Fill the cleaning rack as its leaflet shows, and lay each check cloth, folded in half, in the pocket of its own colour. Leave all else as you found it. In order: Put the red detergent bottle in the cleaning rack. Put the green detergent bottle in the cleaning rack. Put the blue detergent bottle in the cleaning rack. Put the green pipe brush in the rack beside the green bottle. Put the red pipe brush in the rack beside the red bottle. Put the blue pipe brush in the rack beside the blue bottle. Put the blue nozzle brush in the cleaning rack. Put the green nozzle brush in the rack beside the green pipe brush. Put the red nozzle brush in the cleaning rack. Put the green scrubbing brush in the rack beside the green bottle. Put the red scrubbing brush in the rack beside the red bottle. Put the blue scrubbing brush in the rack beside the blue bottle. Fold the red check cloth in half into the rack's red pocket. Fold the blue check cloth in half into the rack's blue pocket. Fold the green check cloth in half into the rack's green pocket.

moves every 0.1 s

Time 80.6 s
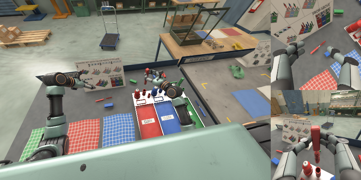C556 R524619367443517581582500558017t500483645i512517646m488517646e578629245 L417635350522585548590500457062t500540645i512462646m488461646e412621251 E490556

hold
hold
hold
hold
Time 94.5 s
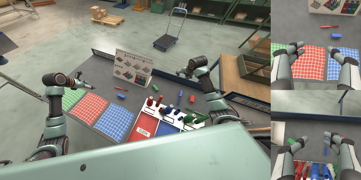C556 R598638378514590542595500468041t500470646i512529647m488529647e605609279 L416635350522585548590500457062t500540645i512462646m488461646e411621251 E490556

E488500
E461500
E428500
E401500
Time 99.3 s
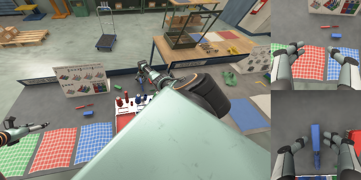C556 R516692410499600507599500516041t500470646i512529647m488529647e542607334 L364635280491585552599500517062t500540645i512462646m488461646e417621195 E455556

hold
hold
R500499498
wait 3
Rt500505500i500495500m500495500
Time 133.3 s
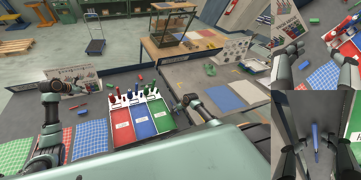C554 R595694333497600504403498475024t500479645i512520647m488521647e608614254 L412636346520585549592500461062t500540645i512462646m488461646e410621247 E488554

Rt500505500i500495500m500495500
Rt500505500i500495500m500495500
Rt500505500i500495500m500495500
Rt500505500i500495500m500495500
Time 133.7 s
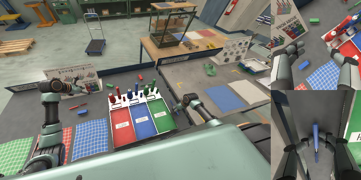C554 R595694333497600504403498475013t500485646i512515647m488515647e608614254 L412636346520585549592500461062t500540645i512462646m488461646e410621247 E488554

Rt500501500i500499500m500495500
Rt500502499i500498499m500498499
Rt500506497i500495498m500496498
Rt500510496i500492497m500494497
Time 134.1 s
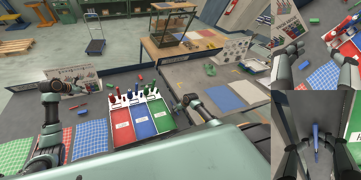C554 R595694333497600504403498475010t500486645i512514647m488513647e609614254 L412636346520585549592500461062t500540645i512462646m488461646e410621247 E488554

Rt500511496i500492497m500493497
hold
R499498499
R500493499i500492497
R500488499t500509496
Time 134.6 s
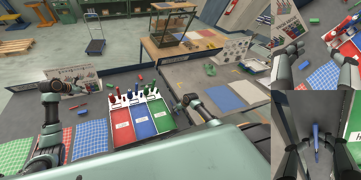C554 R595693333497600504403498475009t500487645i512513647m488513647e609613254 L412636346521585549592500461062t500540645i512462646m488461646e410621247 E488554

R500486499
R500486499
R500485499
R500486499
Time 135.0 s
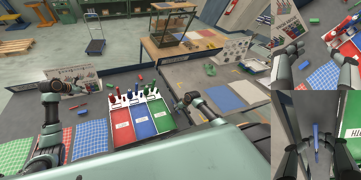C554 R595687333497600504403498475009t500487645i512513647m488513647e613610255 L412636346520585549592500461062t500540645i512462646m488461646e410621247 E488554

R500491499
hold
hold
R496495499500502503500
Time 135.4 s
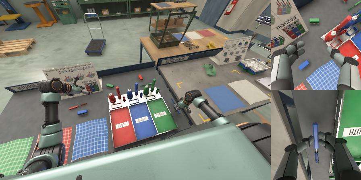C554 R595685333497600504403498475009t500487645i512513647m488513647e614609255 L412636346520585549592500461062t500540645i512462646m488461646e410621247 E488554

R492491499501505506500
R488487500502508508500
R484484501502510510500
R483481501503512511500
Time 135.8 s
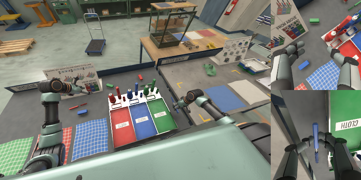C554 R590680333486599507402488486009t500487645i512513647m488513646e618605254 L412636346521585549592500461062t500540645i512462646m488461646e410621247 E488554

R481479501503513513500
R480479500503514513500
R480480501502514513500
R479482501501513514500
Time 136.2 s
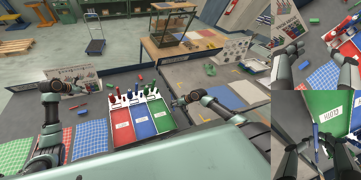C554 R581672334471595515405470505009t500487645i512513647m488513646e626595254 L412636346520585549592500461062t500540645i512462646m488461646e410621247 E488554

R480483502501513514500
R480484503501513513500
R480486504500513513500
R479487505499513514500
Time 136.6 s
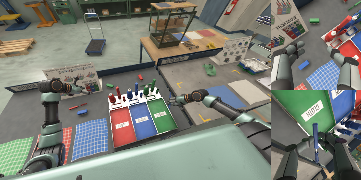C554 R572665336457587523415452522009t500487645i512513647m488513646e629590254 L412636346520585549592500461062t500540645i512462646m488461646e410621247 E488554

R478488504499513514500
R478488504499513514500
R479488504499512514500
R479487504498512514500
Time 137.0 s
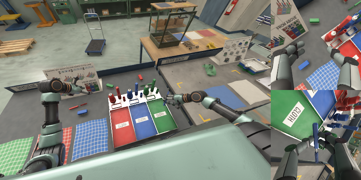C554 R563660339445577530432437538009t500487645i512513647m488513646e628591253 L412636346520585549592500461062t500540645i512462646m488461646e410621247 E488554

R480488504498512514500
R479488505498512514500
R479488504497512514500
R479487504497512514500
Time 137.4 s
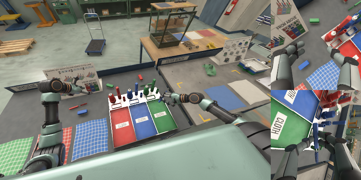C554 R554655342436567538455427551009t500487645i512513647m488513646e625596250 L412636346520585549592500461062t500540645i512462646m488461646e410621247 E488554

R480488504497512514500
R480489505497512514500
R480490505496511514500
R481491506496511515500
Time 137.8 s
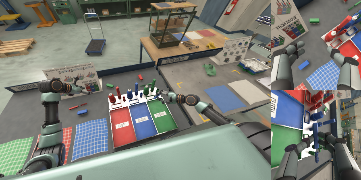C554 R545651344431555547480423561009t500487645i512513647m488513646e620603247 L412636346520585549592500461062t500540645i512462646m488461646e410621247 E488554

R483492508496511515500
R484492509495510514500
R484492509495510514500
R483493509495510515500
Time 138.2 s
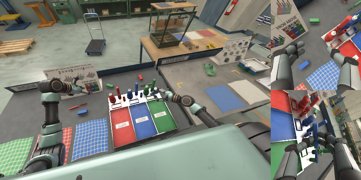C554 R538647349428543554506427568009t500487645i512513647m488513646e611612244 L412636346520585549592500461062t500540645i512462646m488461646e410621247 E488554

R483494509495510515500
R484493509494510515500
R485493509494510515500
R484493509495509515500
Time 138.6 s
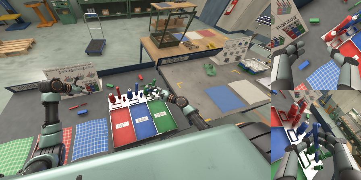C554 R531645353428532562533437571009t500487645i512513647m488513646e600620242 L412636346520585549592500461062t500540645i512462646m488461646e411621247 E488554

R484493509495509515500
R486494509494509515500
R487496510494509515500
R489497511494509516500
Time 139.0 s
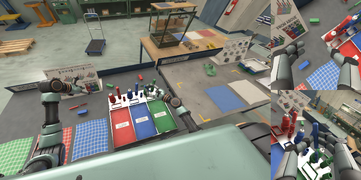C554 R525642358431522569555453569009t500487645i512513647m488513646e588626241 L412636346520585549592500461062t500540645i512462646m488461646e411621247 E488554

R491499510494508515500
R493500511494508516500
R494501511494508516500
R494502511494508516500
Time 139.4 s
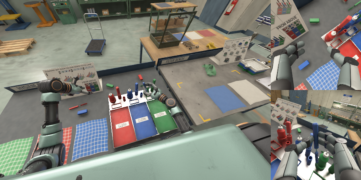C554 R521642363436513575571474565009t500487645i512513647m488513646e579629242 L412636346521585549592500461062t500540645i512462646m488461646e411621247 E488554

R494501511494507515500
R495501510494506513500
R495501508495506512500
R497500505497505509500
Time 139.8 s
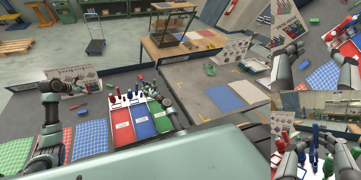C554 R519643368441507581581495559009t500487645i512513647m488513646e571631243 L412636346521585549592500461062t500540645i512462646m488461646e411621247 E488554

R498500503498503505500
R500500501499501502500
hold
R501499499
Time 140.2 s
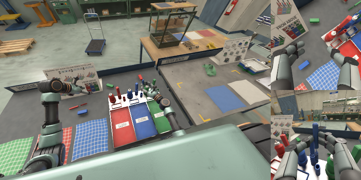C554 R518643369443505582582500557009t500487645i512513647m488513646e569631244 L412636346521585549592500461062t500540645i512462646m488461646e411621247 E488554

hold
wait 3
R501498499
hold
R501499499
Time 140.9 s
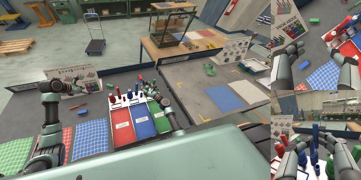C554 R518643369443505582582500557009t500487645i512513647m488513646e569631244 L412636346521585549592500461062t500540645i512462646m488461646e411621247 E488554

hold
hold
R500506499
R499512500
R499515500501500500500
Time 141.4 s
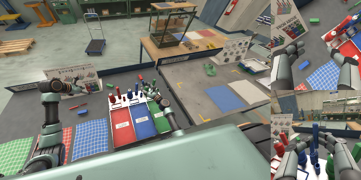C554 R518647369443505582582500557009t500487645i512513647m488513646e569631244 L412636346521585549592500461062t500540645i512462646m488461646e411621247 E488554

R499514500501500499500
R500508499
R500502499
hold
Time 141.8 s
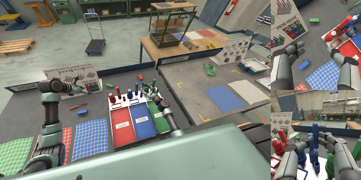C554 R518650369443505582582499557009t500487645i512513647m488513646e568631245 L412636346521585549592500461062t500540645i512462646m488461646e411621247 E488554

hold
hold
R500501499
R500504499
R500505499
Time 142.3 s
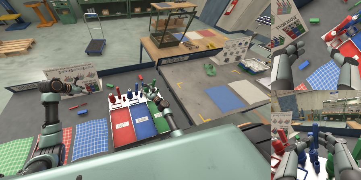C554 R518651369443505582582499557009t500487645i512513647m488513646e567631245 L412636346521585549592500461062t500540645i512462646m488461646e411621247 E488554

R501505499
R501504499
R501505499
R500505499
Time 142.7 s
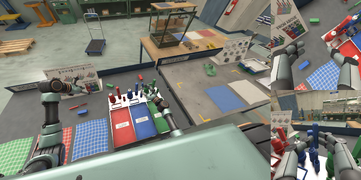C554 R518654369443505582582499557009t500487645i512513647m488513646e567631246 L412636346521585549592500461062t500540645i512462646m488461646e411621247 E488554

R500505499
R500505499
R501505499
R501505499
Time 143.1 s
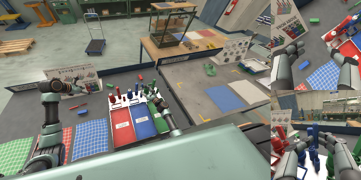C554 R518656369443505582582499557009t500487645i512513647m488513646e567631246 L412636346521585549592500461062t500540645i512462646m488461646e411621247 E488554

R501505499
R500505499
R500505499
R500504499
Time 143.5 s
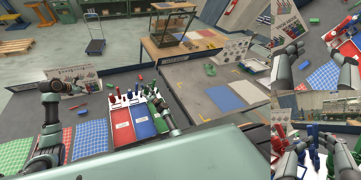C554 R518659369443505582582499557009t500487645i512513647m488513646e566631247 L412636346521585549592500461062t500540645i512462646m488461646e411621247 E488554

R501505499
R501505499
R501505499
R501505499
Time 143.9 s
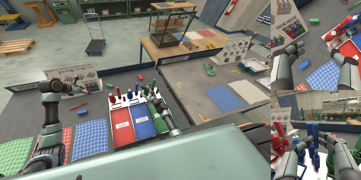C554 R518661369443505582582499557009t500487645i512513647m488513646e566631248 L412636346521585549592500461062t500540645i512462646m488461646e411621247 E488554

R500505499
R500505499
R500505499
R501504499
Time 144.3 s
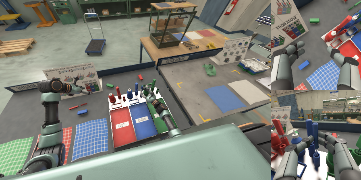C554 R518664369443505582582499557009t500487645i512513647m488513646e565631248 L412636346521585549592500461062t500540645i512462646m488461646e411621247 E488554

R501505499
R501505499
R500505499
R500504499
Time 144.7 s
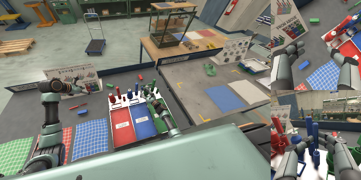C554 R518666369443505582582499557009t500487645i512513647m488513646e565631249 L412636346521585549592500461062t500540645i512462646m488461646e411621247 E488554

R500504499
R500504499
R501503499
hold
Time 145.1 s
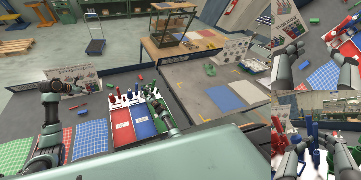C554 R518667370443505582582499557009t500487645i512513647m488513646e565631250 L412636346521585549592500461062t500540645i512462646m488461646e411621247 E488554

R501499499
hold
hold
hold
hold
